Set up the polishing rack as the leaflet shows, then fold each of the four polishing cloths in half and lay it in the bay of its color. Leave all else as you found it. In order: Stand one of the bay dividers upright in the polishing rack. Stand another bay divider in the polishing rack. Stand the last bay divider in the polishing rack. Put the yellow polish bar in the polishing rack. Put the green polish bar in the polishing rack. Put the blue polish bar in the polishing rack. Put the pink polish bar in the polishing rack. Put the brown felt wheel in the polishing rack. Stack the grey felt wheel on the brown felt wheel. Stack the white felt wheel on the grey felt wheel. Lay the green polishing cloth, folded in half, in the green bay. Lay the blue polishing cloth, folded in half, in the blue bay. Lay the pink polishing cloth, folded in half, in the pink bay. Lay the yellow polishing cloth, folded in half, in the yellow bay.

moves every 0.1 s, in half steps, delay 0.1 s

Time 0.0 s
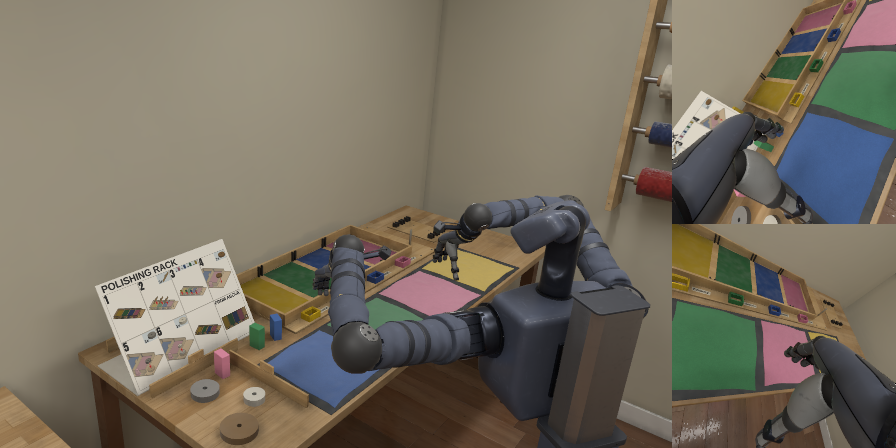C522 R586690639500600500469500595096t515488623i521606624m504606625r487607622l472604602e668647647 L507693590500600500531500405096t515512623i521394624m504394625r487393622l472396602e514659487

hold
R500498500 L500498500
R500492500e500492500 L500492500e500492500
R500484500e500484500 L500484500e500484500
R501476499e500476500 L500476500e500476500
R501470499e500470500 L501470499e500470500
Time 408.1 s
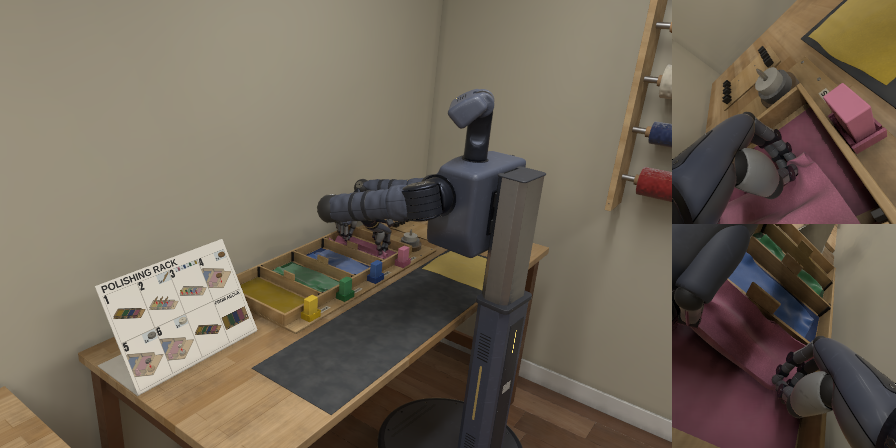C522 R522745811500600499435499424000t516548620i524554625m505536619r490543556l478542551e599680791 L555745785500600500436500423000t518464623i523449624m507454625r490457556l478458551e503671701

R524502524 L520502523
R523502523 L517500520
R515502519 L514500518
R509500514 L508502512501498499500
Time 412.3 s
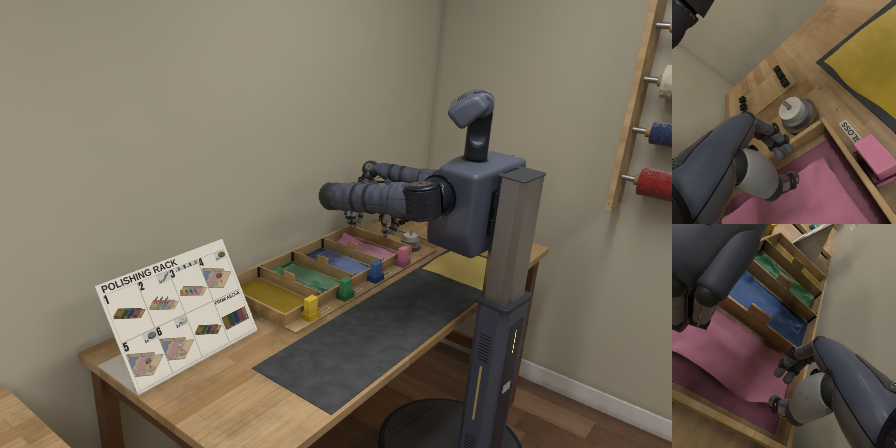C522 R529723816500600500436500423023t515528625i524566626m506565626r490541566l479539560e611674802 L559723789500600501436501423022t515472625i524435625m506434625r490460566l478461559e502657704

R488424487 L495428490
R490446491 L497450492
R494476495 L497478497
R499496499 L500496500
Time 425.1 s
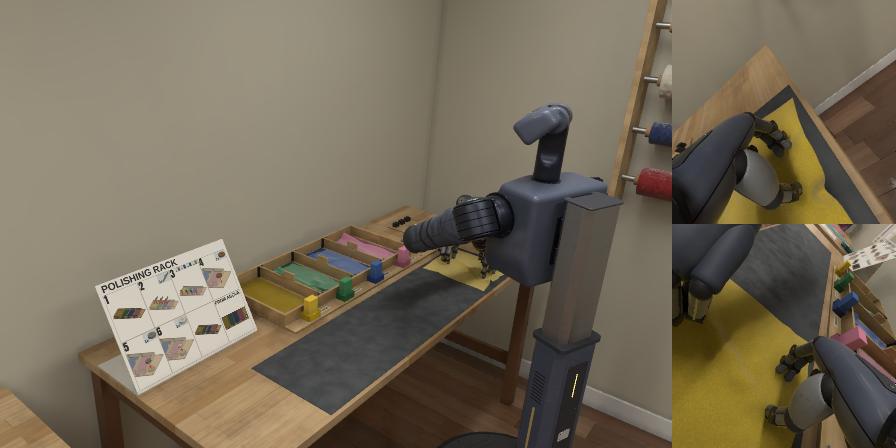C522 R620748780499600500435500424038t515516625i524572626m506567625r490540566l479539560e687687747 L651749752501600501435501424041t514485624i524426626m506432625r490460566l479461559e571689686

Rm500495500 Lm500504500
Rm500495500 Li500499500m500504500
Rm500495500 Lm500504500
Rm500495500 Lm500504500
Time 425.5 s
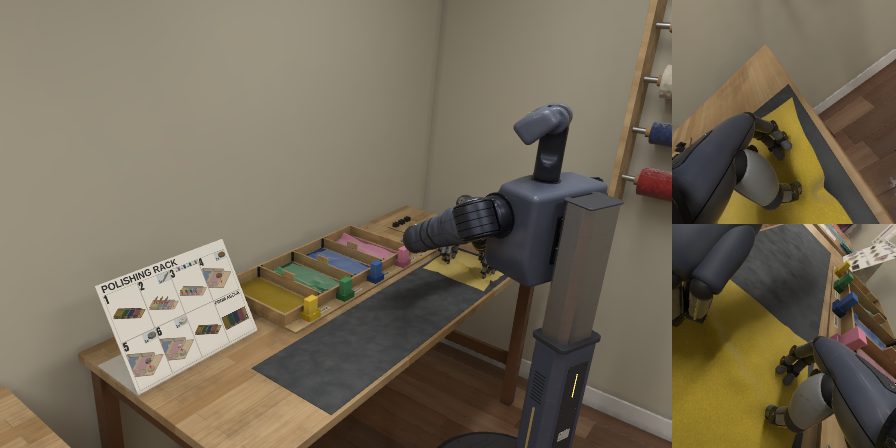C522 R620748780499600500435499424036t515516625i524572626m506561625r490540566l479539560e687687747 L651749751500600501435501424036t514484624i524429625m506436625r490460566l479461559e571688686

Rm500495500 Lm500504500
Rm500495500 Lm500504500
Rm500495500 L499510501m500505500
Rm500495500 Lm500505500
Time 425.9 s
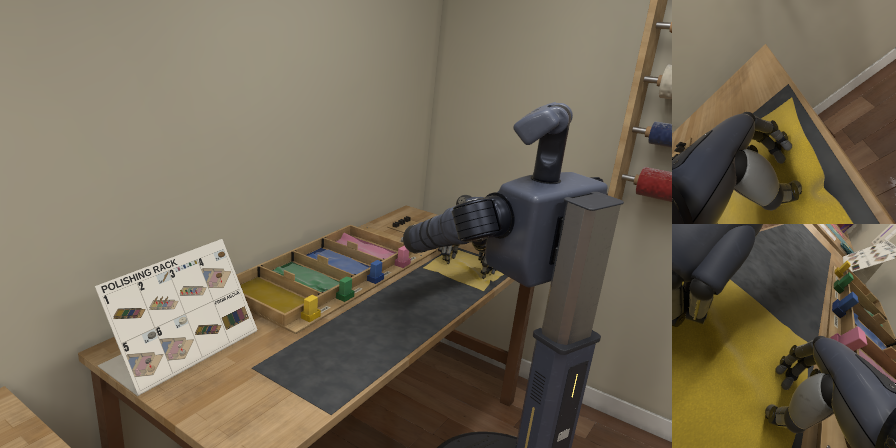C522 R620748780499600500435499424033t515516625i524572626m506556626r490540566l479539560e687687747 L651749751500600501435500424034t514484624i524429625m506440625r490460566l479461559e571688686

Rm500494500 Lm500505500
Rm500494500 L499508499t501494500i500501500m500502499
Rt500508499i500496499m500497498 Lt502483498i499507499m500506497r500499498l500499499
Rt501518497i500491498m499493496r500500498l500501498 L499510499t502474494i499512497m499510494r500500497l500500497
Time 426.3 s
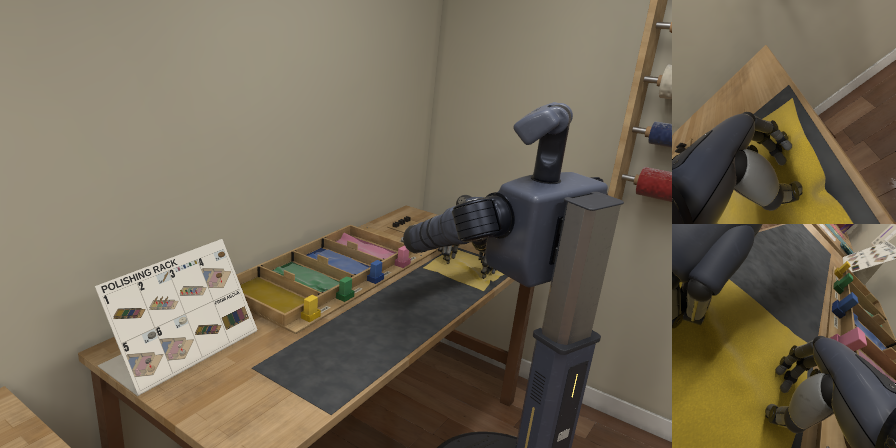C522 R620748780499600500435499424029t515517625i523570626m507551626r490540566l479539560e687687747 L651749752500600501435501424033t514484624i524428625m506443626r490460566l479461559e571688686

Rt502526494i499487497m498490494r500500497l501500497 Lt503471493i499513497m499511495l501500497
Rt502527492i498486496m498490494 Lt503475493i499509497m499509496r500500497l501500497
Rt502519494i498487497m499492496r500500497l501500497 Li499506499r500500497l501499498
Rt502515495i499493498m499491496r500500497 Lt501488496i500504499m500508497l500500498
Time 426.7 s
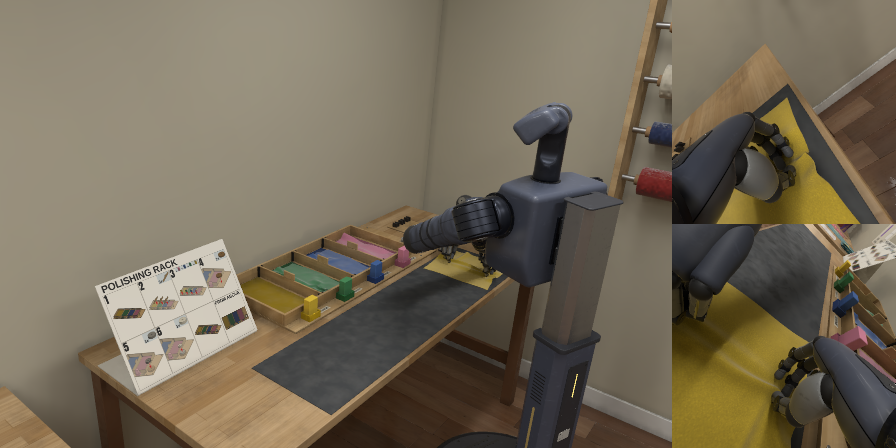C522 R620749781499600500435499424002t515534622i523559623m505545622r490540563l479539557e687687747 L651749751500600501435500424002t516463621i522442622m505451622r490460563l479461556e571689686

Rt501515495l500500497 Lt500490497i500504500m500509497r500500497l500500498
Rt501516495i500495499r500500497l500500498 Lt499490497i500505499m500508498l500500498
Rt501516495l500500498 Lt500490497i499507499m500507499r500499497l500499498
Rt501516494i500496499r500501497l500501498 Lt500489496m500507498l500499498
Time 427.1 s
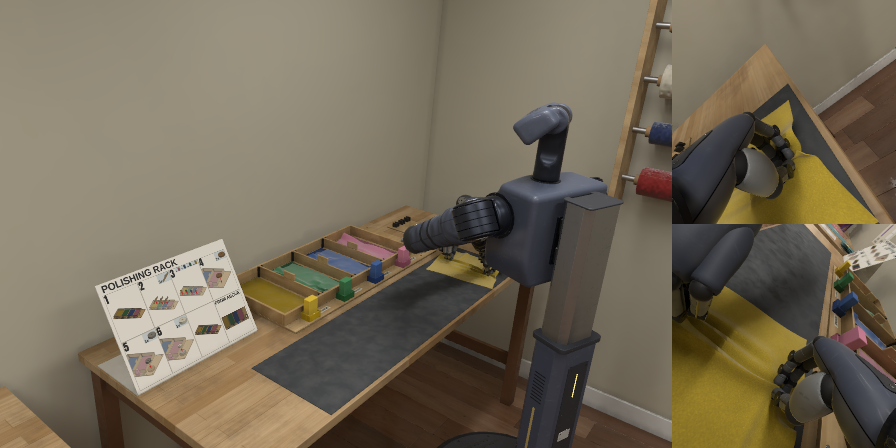C522 R620749781499600500435500424000t517537622i522552622m506544623r491540560l479539554e687687747 L651749751500600501435501424000t518458620i522444623m505457621r490460559l479461553e571689686

Rt500517494i499495499m498491495 Lt500488495i499507498m500507497r500499498
Lt500486495i499508498m500507497l500499499
Rr499501498l500501499 Lr500499499
Rt500518493i499495498 Li499508497l500499499
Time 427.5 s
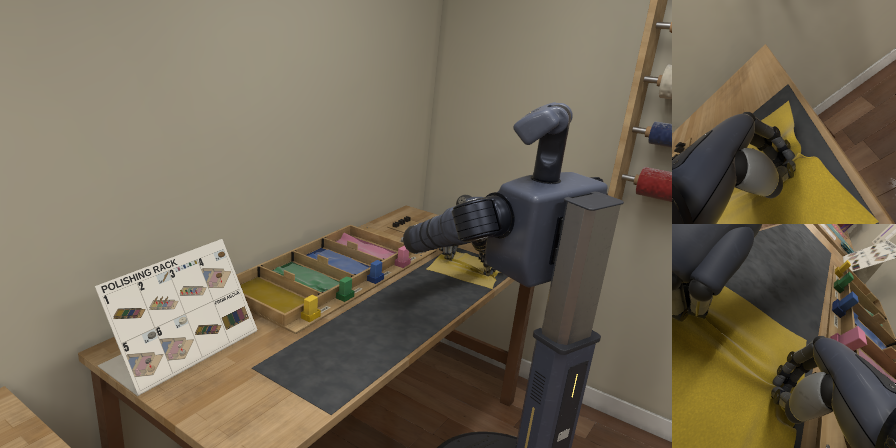C522 R620748781499600500435500424000t517538622i522552623m506544624r491541558l479540552e687687747 L651749751500600501435501424000t518459621i522445624m505459622r490459557l479459551e571689686

Rr499501499l500501499 Lt500489495i499508497r499499499
Ri499494498r500502499l500501499 L499500501500500500500t500489495r499499499
L500496500
L500492500i499509497r500499499
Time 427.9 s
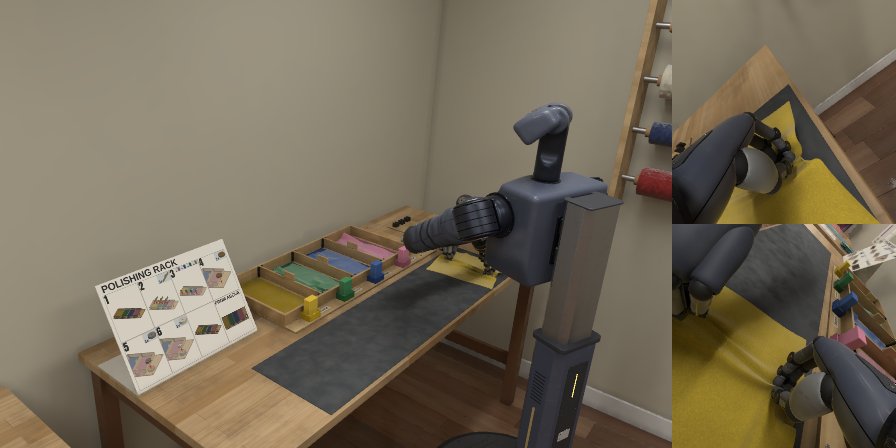C522 R620748781499600500435500424000t518538622i522552623m507544624r490543556l478542551e687687747 L651749751500600501435501424000t517453620i523447624m505463620r490458556l478458551e571689686

L501484501
L500478503
L499486501
L499496501
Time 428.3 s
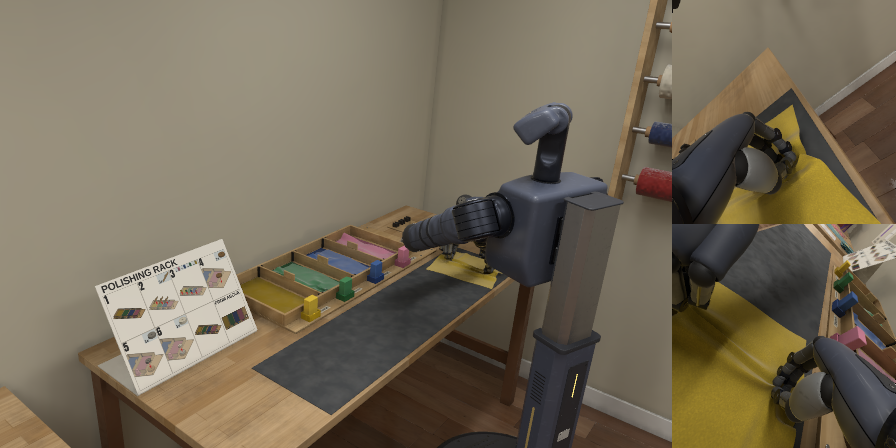C522 R620748781499600500435500424000t518538622i522552623m507544624r490543556l478542551e687687747 L651745751500600501435501424000t517453620i523447624m505463620r490457556l478458551e570688687

R499500501500500500500
L500502503m500498499
R500504500
hold
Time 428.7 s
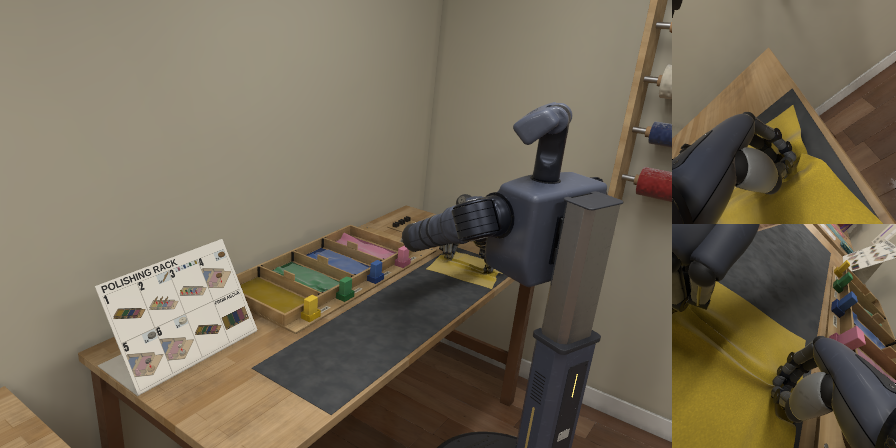C522 R620748781499600500435499424000t518538622i522552623m506544623r490543556l478542551e687687747 L651745752500600501435501424000t517452619i523447624m505461620r490457556l478458551e570687687

hold
hold
hold
Lt498508505i500501501m501489506r500503511l501502509
L499500499t498513505i500494501m500482506r500502508l501502507
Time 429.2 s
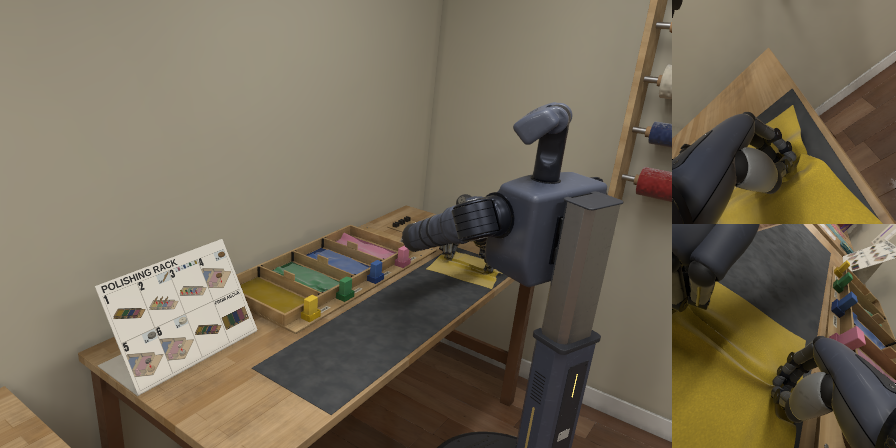C522 R620748781499600500435500424000t518538622i522552623m506544623r490543556l478542551e687687747 L651745752500600501435501424000t517452619i523447624m505461619r490457556l478458551e570687687

L495498493i500495501m501482506
L492498488m501487503r500500502l500500502
L485498481r500500502l500500502
L480500474
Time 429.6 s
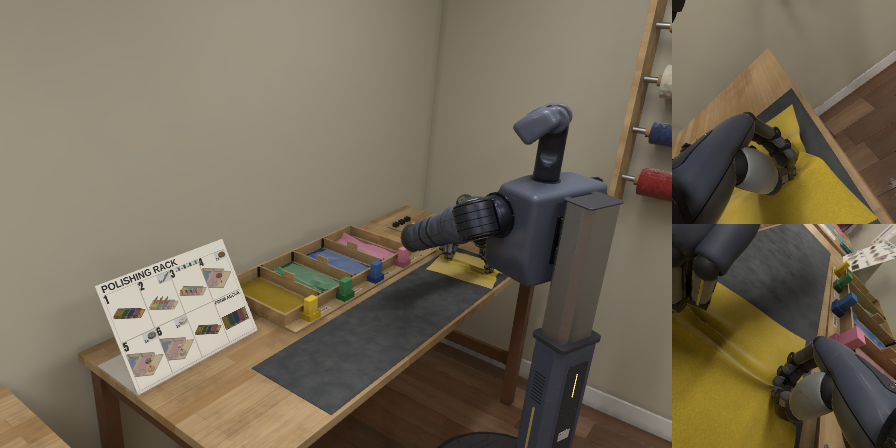C522 R620748781499600500435499424000t518538622i522552623m506544623r490543556l478542551e687687747 L650745750500600501435501424007t515464624i524442626m506442626r490460564l479461558e568688685

L481502473
L484506473499500501500
L484510473
L484510473
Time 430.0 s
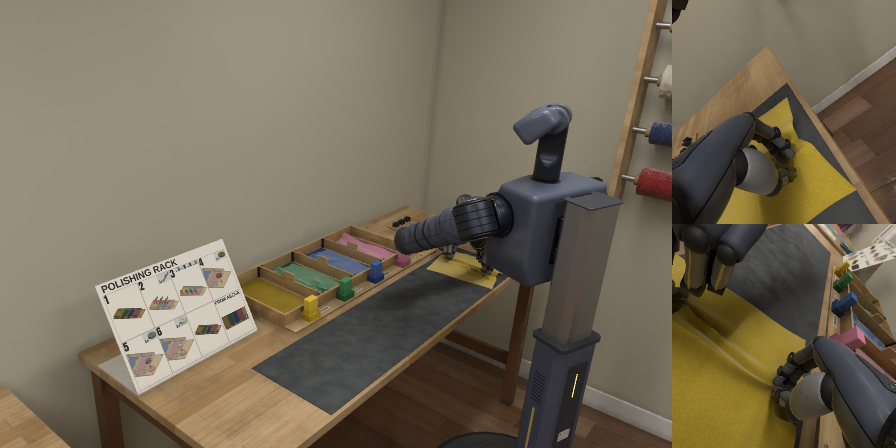C522 R620748781499600500435500424000t518538622i522552623m506544623r490543556l478542551e687687747 L646746744500600501435501424008t515464624i524442626m506441626r490459566l479461559e562689681

L487510478
L492508485
hold
hold
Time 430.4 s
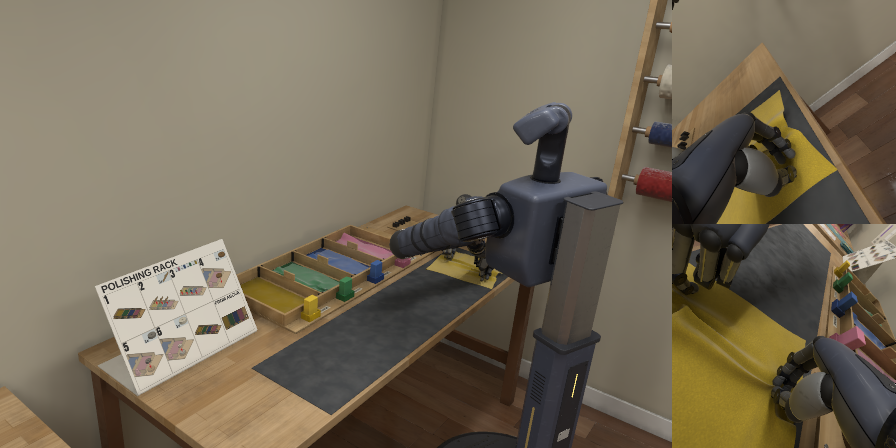C522 R620748781499600500435500424000t518538622i522552623m506544623r490543556l478542551e687687747 L644747739500600501435500424008t515464624i524442626m506441626r490459566l479461559e560691679

L500502500
hold
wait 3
L500502500
L500504500
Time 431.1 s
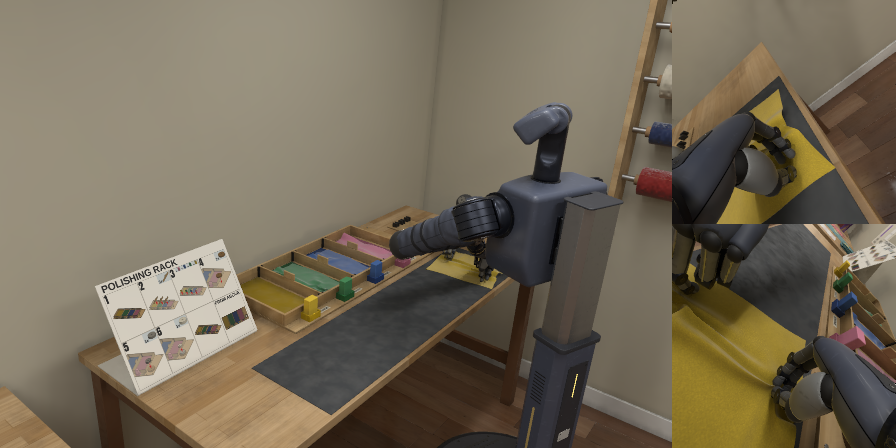C522 R620748781499600500435500424000t518538622i522552623m506544623r490543556l478542551e687687747 L644748739500600500435500424008t515464624i524442626m506441626r490459566l479461559e560691679

L500506500
hold
L500504500
L500504500
L500504500
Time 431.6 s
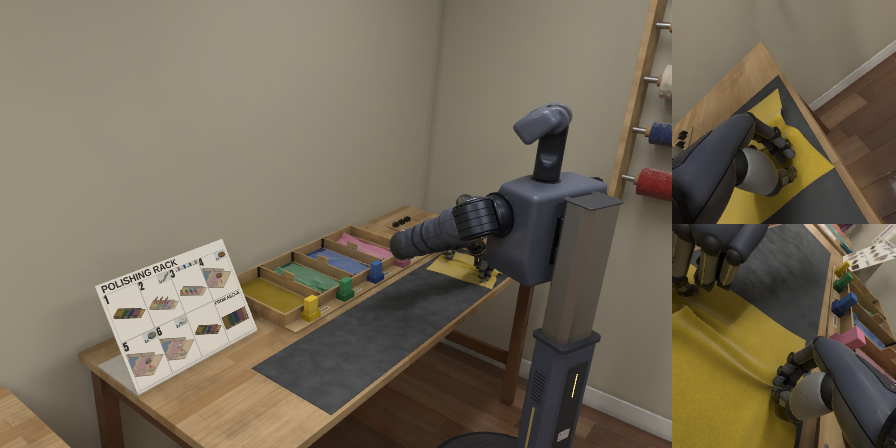C522 R620748781499600500435500424000t518538622i522552623m506544623r490543556l478542551e687687747 L644749739500600501435500424008t515465624i524442625m506442625r490459566l479461559e560691679

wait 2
L497504497i500499500
L493504493
L489506488
L486506485
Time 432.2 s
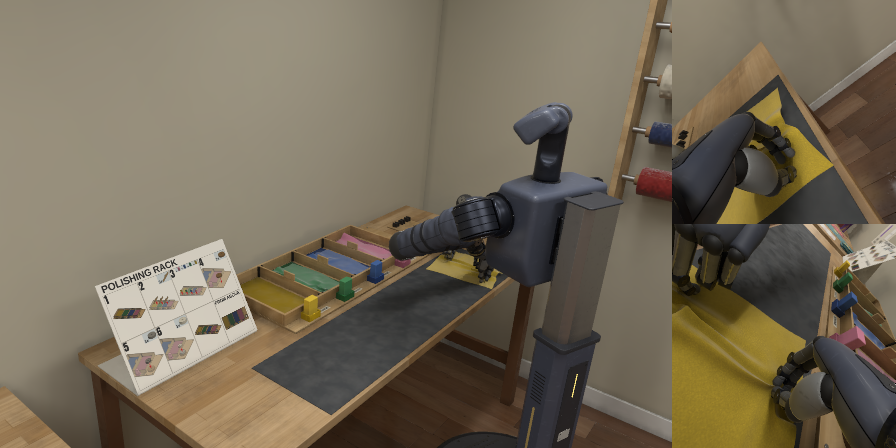C522 R620748781499600500435499424000t518538622i522552623m506544623r490543556l478542551e687687747 L643749738500600501435501424009t515465624i524440626m506441626r490459566l479461559e559691678

L485506487i500503499
L485506487i500504499
L485506487i500505499
L485506487i499505499
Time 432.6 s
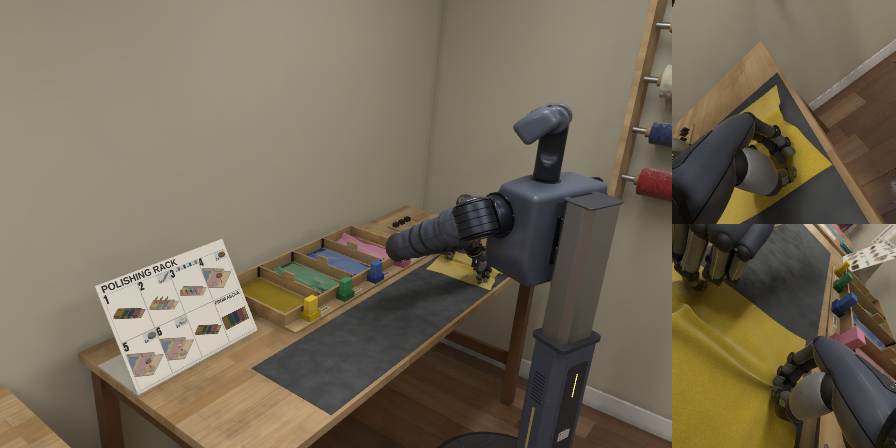C522 R620748781499600500435499424000t518538622i522552623m506544623r490543556l478542551e687687747 L641749736500600501435501424009t515464624i524439626m506441626r490459566l479461559e557692676

L485506487i499506499
L485508487t500501501
L488508489i499505498
L491508492i498506498
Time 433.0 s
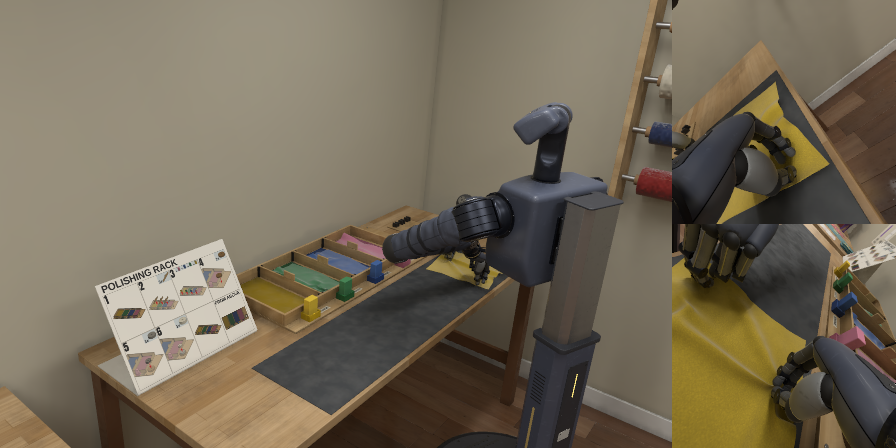C522 R620748781499600500435499424000t518538622i522552623m506544623r490543556l478542551e687687747 L639749734501600501435501424009t515464624i525439626m506441626r490459566l479461559e554692674

Li498506498
Lt500504501i500501500
Li501497501m500502500
L500494500t500505501m500502499
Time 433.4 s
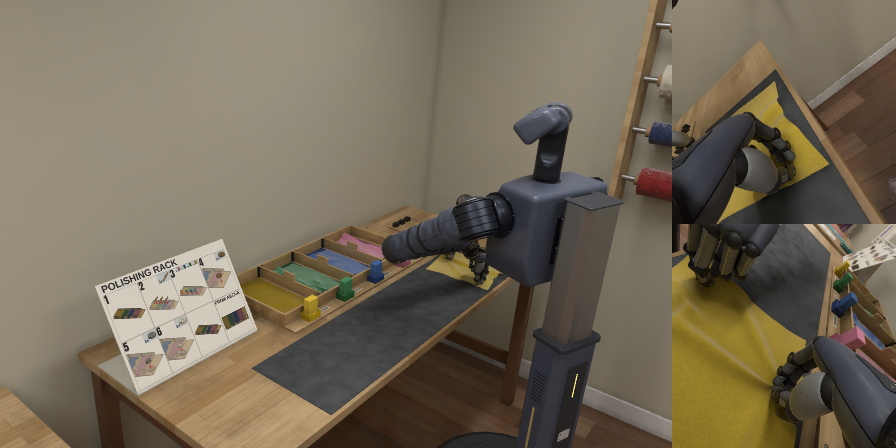C522 R620748781499600500435499424000t518538622i522552623m506544623r490543556l478542551e687687747 L638749733500600501435501424004t515462624i523445624m506440626r490459566l479461559e553692673

L500484500t500506501
L500484500t500503500
L500492500t500499499
hold
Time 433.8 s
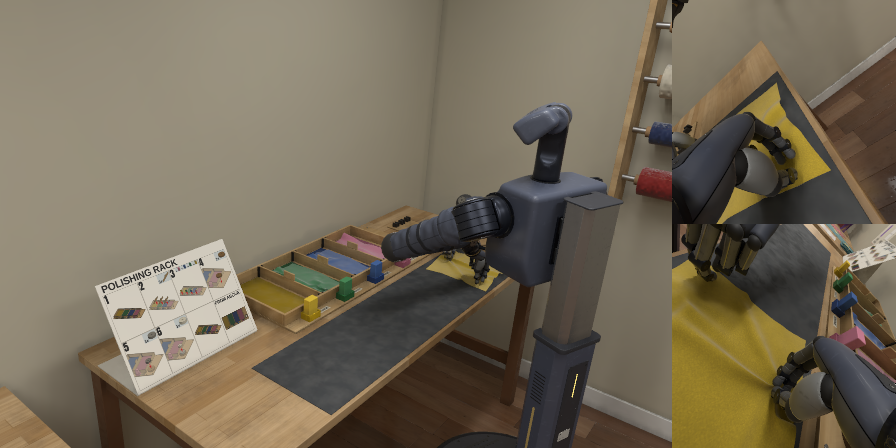C522 R620748781499600500435500424000t518538622i522552623m506544623r490543556l478542551e687687747 L638746733500600500435500424010t515467625i524442625m506442625r490459566l479461559e553691674

Lm500499501
L499500501t500499500
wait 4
L502496507t500508500i500491500m500492500
L505490512t500517500i500483500m500484500
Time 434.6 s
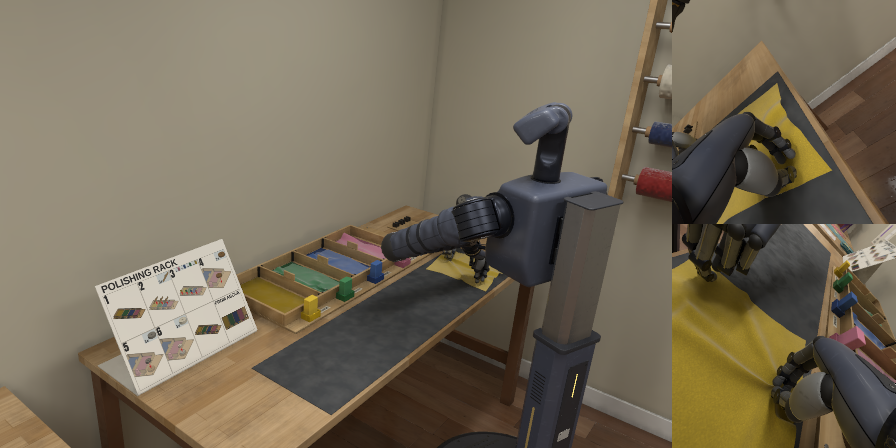C522 R620748781499600500435500424000t518538622i522552623m506544623r490543556l478542551e687687747 L638746733500600500435500424008t515465624i524442625m506441626r490459566l479461559e553691674

L511484518t500518500i500482500m500483500
L514482523
L513482528
L514484529
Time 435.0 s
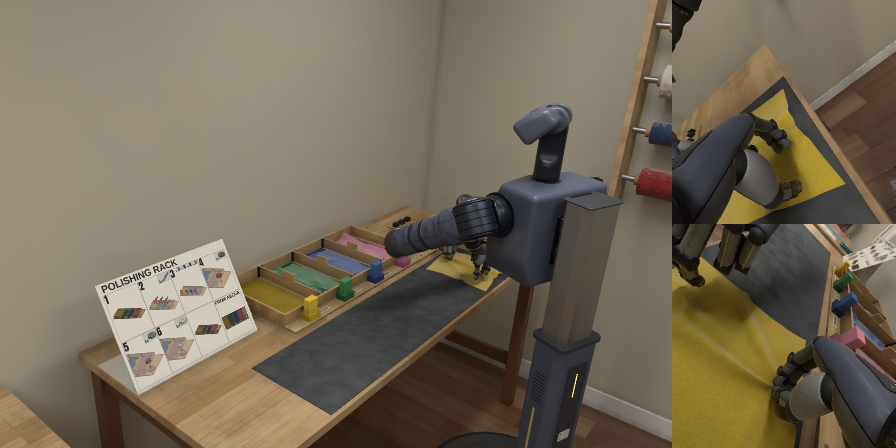C522 R620748781499600500435500424000t518538622i522552623m506544623r490543556l478542551e687687747 L641742739500600500435500424045t515483624i524423625m506423626r490459566l479461559e556688678

L515488532
L517492532
L516494533
L515496535
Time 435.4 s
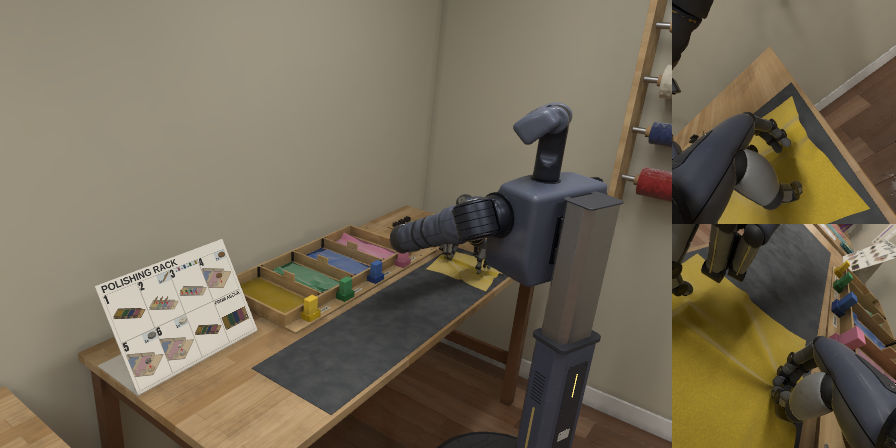C522 R620748781499600500435500424000t518538622i522552623m506544623r490543556l478542551e687687747 L644740745500600500435500424046t515484624i524423625m506423626r490459566l479461559e560687682

L516500533499500499500
L515504532
L515508532500500500500
L514514529
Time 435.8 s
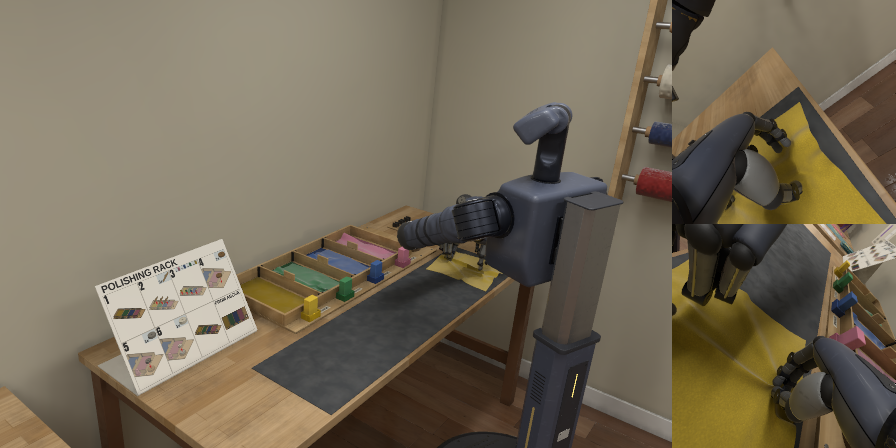C522 R620748781499600500435500424000t518538622i522552623m506544623r490543556l478542551e687687747 L648741753500600499435499424046t515484624i524423625m506423626r490459566l479461559e568686687

L510522522
L504528514
L502526507
L500520503
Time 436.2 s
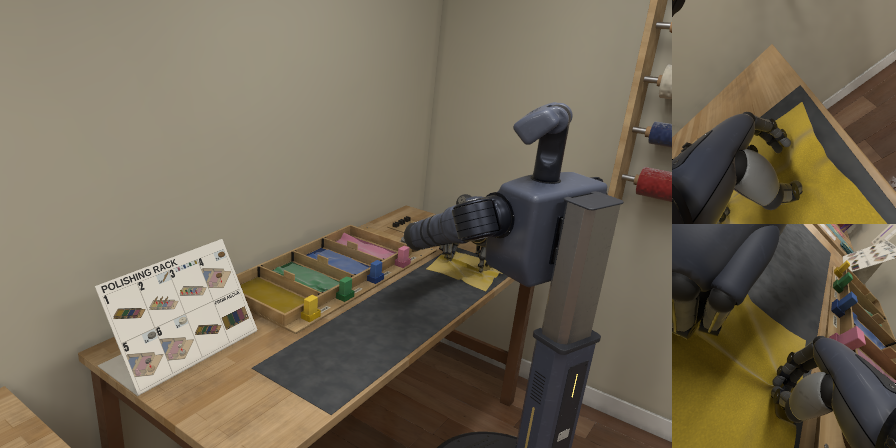C522 R620748781499600500435500424000t518538622i522552623m506544623r490543556l478542551e687687747 L649745756500600499435499424046t515484624i524423625m506423626r490459566l479461559e572687688

L500510500
L500504500
Le499492504
hold
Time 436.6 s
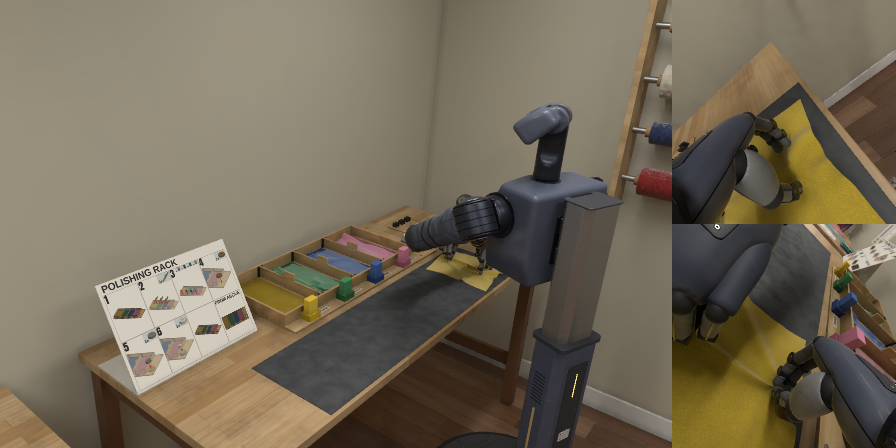C522 R620748781499600500435500424000t518538622i522552623m506544623r490543556l478542551e687687747 L649748757500600499435500424046t515484624i524423625m506423626r490459566l479461559e573688687

hold
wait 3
L500504500
L500506500
L500508500
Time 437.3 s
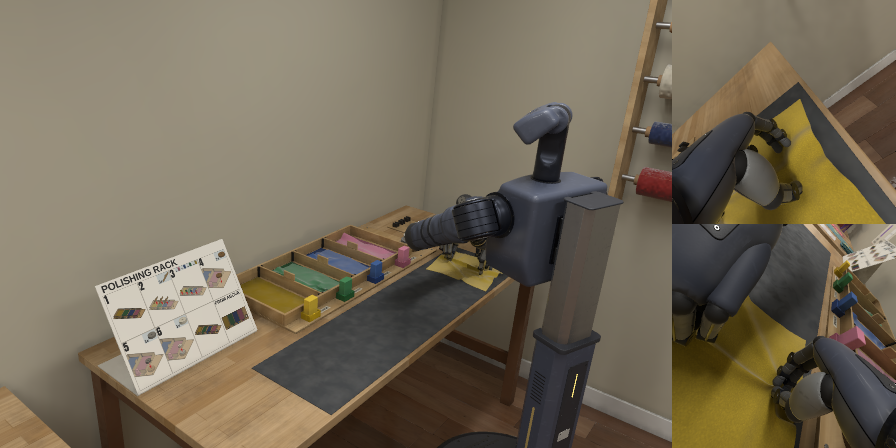C522 R620748781499600500435500424000t518538622i522552623m506544623r490543556l478542551e687686747 L649748757500600500435500424046t515484624i524423625m506423626r490459566l479461559e573687688

L500508500
L500506500
L499508499m500499500
hold
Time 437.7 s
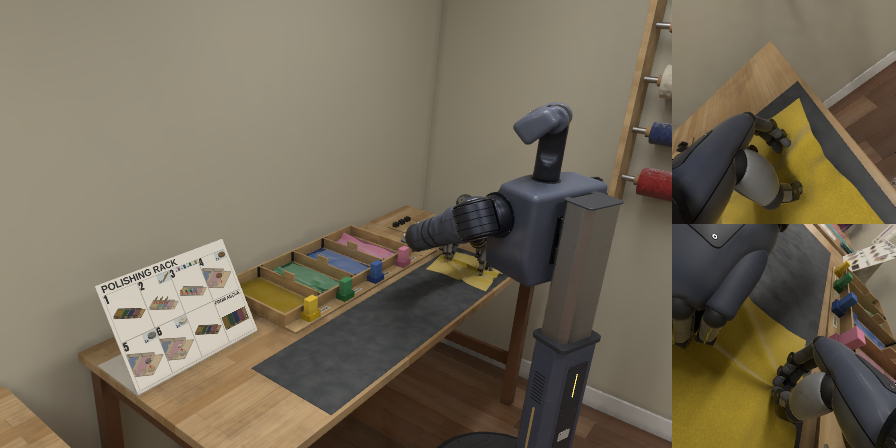C522 R620748781499600500435500424000t518538622i522552623m506544623r490543556l478542551e687686747 L649749757500600500435500424046t515484624i524423625m506424625r490459566l479461559e573687687

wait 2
Lt500495500i500505500m500504500
hold
Lm500505500
Lt500495500i500505500m500505500
L499508499t500495500i500505500m500504500
Lt500495500i500501500m500505500
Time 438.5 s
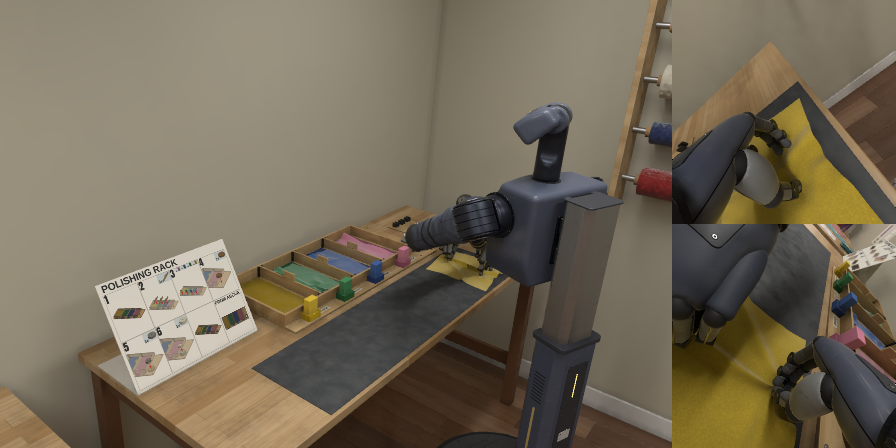C522 R620748781499600500435500424000t518538622i522552623m506544623r490543556l478542551e687686747 L649749757501600500435500424041t515482624i524424626m506428625r490459566l479461559e573688687

Lt500495500m500505500
Lt500494499m500505500
Lt500494500m500505500
Lt500494500m500505500
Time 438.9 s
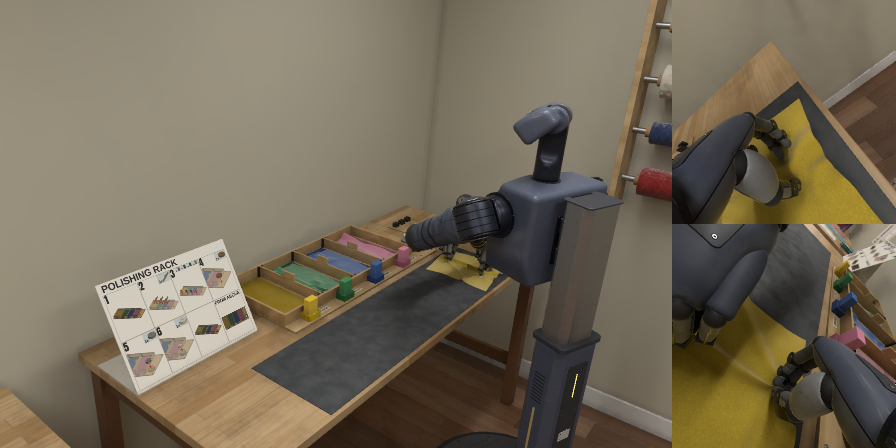C522 R620748781499600500435500424000t518538622i522552623m506544623r490543556l478542551e687686747 L649749757501600500435500424036t515480625i524424626m506434625r490459566l479461559e573688687

Lt500495500m500505500
Lt501499500m500505500
L499506499m500505500
Lm500505500
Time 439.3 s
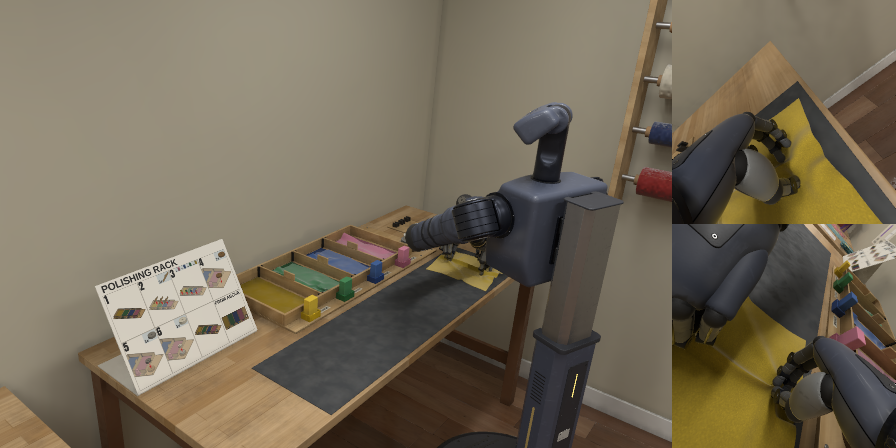C522 R620748781499600500435500424000t518538622i522552623m506544623r490543556l478542551e687686747 L649749757500600500435500424031t514477625i524424626m506440625r490459566l479461559e573687687

Lm500505500
L499508499m500505500
Lm500506500
Lt500496499m500501499
Lt501486497i500506499m500505497r500500499l500500499
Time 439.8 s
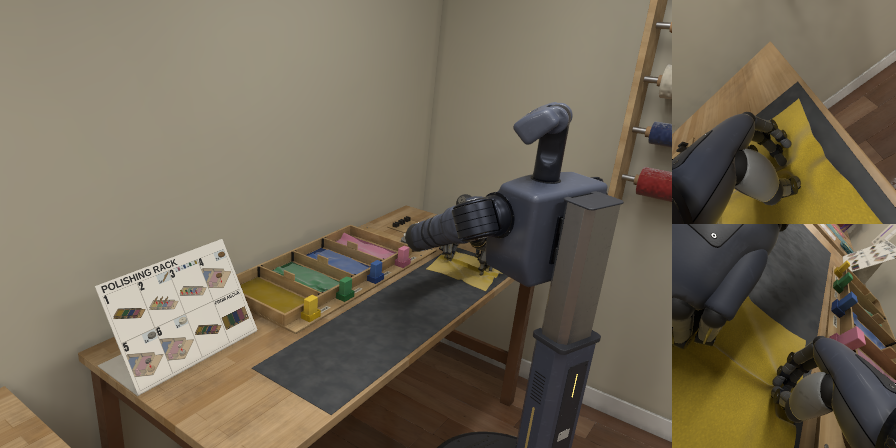C522 R620748781499600500435500424000t518538622i522552623m506544623r490543556l478542551e687686747 L650749757500600500435500424027t515477625i524425626m506445626r490459566l479461559e573687687

Lt502477494i499511498m499509495r500500497l500500497
Lt503472491i499514497m499512494
Lt502481493i499513497r500500497
Li499509498m499509496r500500497l501499498
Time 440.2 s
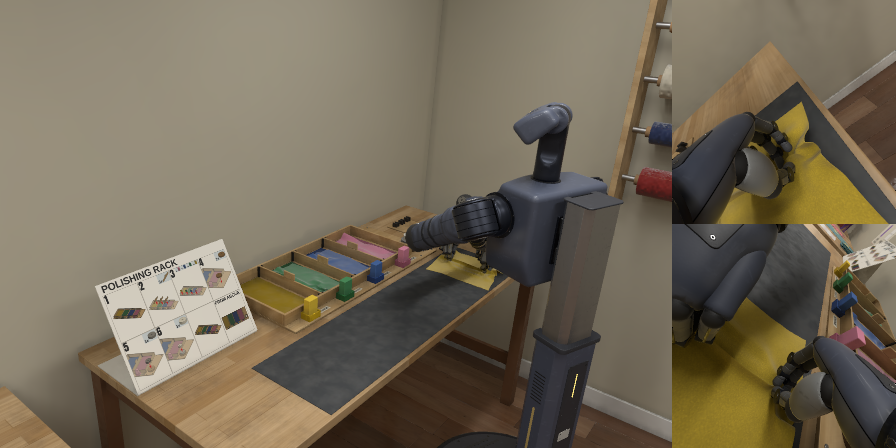C522 R620748781499600500435499424000t518538622i522552623m506544623r490543556l478542551e687686747 L650749757501600500435500424000t518458620i523435623m506450623r490459563l479461557e573688687

Lt500489496i499506499m499510496l501499498
Lr500500497l501499498
Lt499489496i500504499m499511495l500500498
Lt499487495i500504499m497512494r500499497l500500498
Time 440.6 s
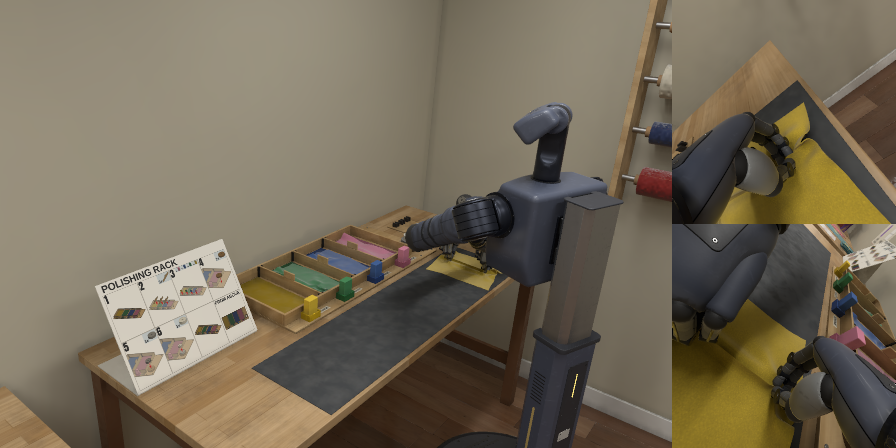C522 R620748781499600500435500424000t518538622i522552623m506544623r490543556l478542551e687686747 L649749757500600500435500424000t519456620i522441623m508451624r490459560l479460554e573688687

Lm497513495l500500498
Lr500499498l500499498
Lt498486494i499504499m497513494r500499498
Lt499485494i499505499m498513493
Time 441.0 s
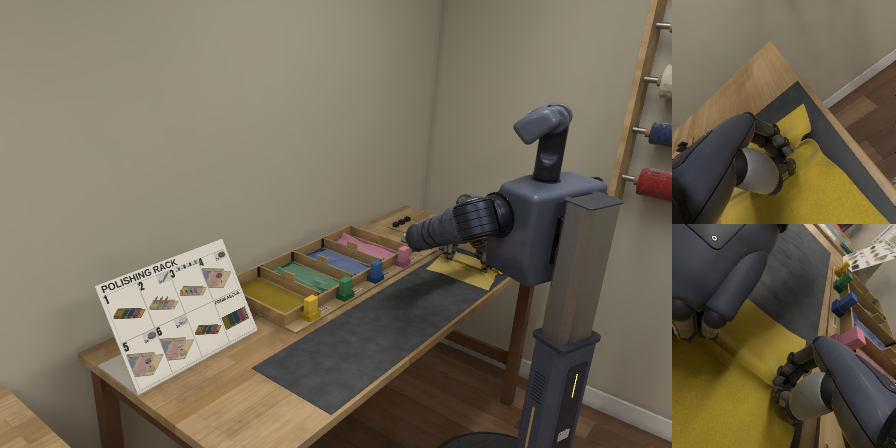C522 R620748781499600500435500424000t518538622i522552623m506544623r490543556l478542551e687686747 L649749757500600500435500424000t519456621i523441623m506453625r490458557l479459552e573688687

Lr500499499l500499499
hold
Li500506498
Lt499485493
R500502500
R499496501 L497500500
R499492501 L497496500
hold
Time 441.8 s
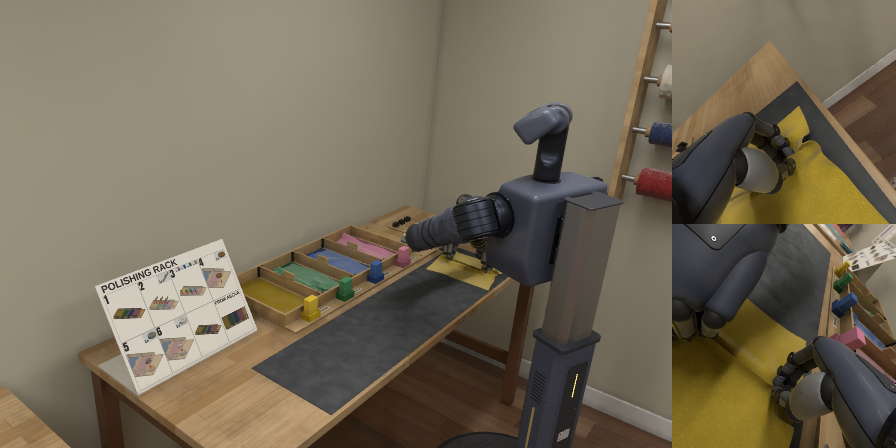C522 R620748781499600500435500424000t518538622i522552623m506544623r490543556l478542551e687686747 L649749757500600500435500424000t519456621i523442623m505453625r490458556l478458551e573687687

hold
Lt499484493
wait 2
Ri499493497 L501500499
hold
L501500499i499506498
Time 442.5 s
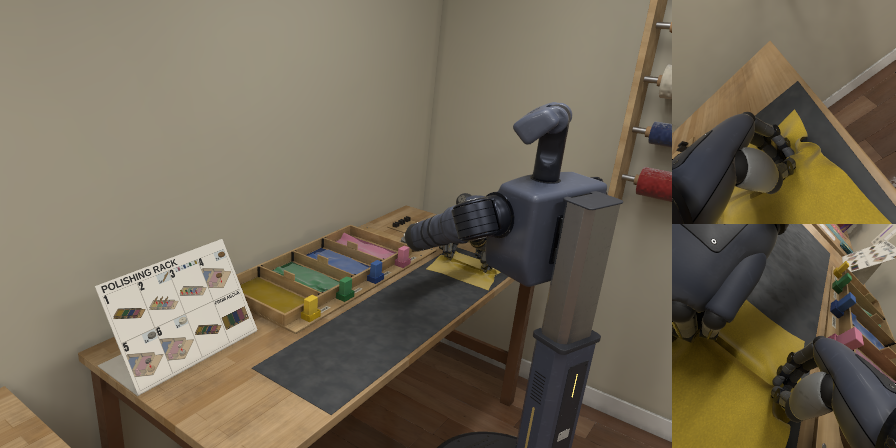C522 R620747781499600500435500424000t518539622i522552623m506543623r490543556l478542551e688686748 L649748757500600500435500424000t519456621i523442623m505453625r490458556l478458551e573687687

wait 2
R500498500501500499500t500517493i499494497m498493495 L501498499501500499500t499485493i499505498m499511493
R501498499503500497500t499507497i500502500m500503499r500499502l500499501 L501494496504500498500t498498499i500496501m501498499r500501502l500501501
R500496497505500494500t498489501i502517502m501523503r500498507l501498505 L501492493505500497500t496521503i501482502m501480501r500502507l501502505
R498496496505500494500t497477502i501524502m501532502l501497506 L501490493505500494500t496536503i501473502m500461501r500502506l500502506
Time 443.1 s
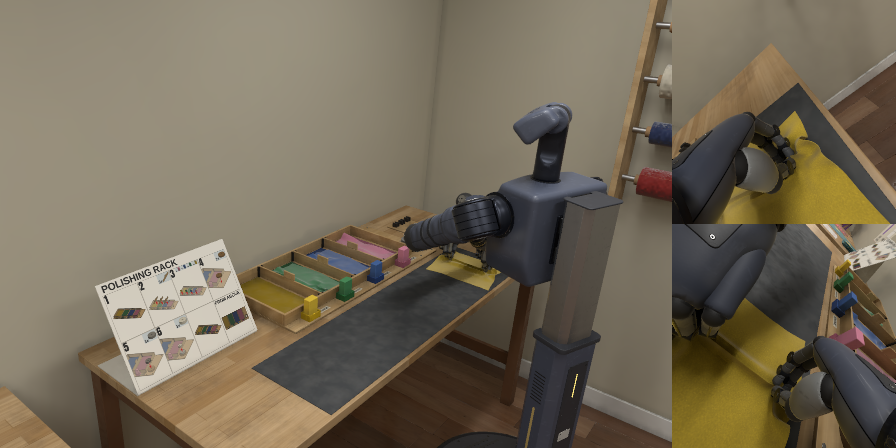C522 R620747781501600501435502424000t519540622i523554624m507546623r490543557l478541551e688686748 L649747756501600502435502424000t519456621i523440624m506451625r490458557l478458551e572688687

R499494499504500496500t496474503i501523501m500526501l501499507 L500490494507500495500t496539502i500477501m499463500l500501504
R500496500504500496500t498484501i500513500m499517499r500500502 L500492494t499522500i500487500m499477499r500500502
Ri500504500m499507500r500500502 L498496496501500499500m500493499r500500502l500500502
Rt500499500r500500502l500500502
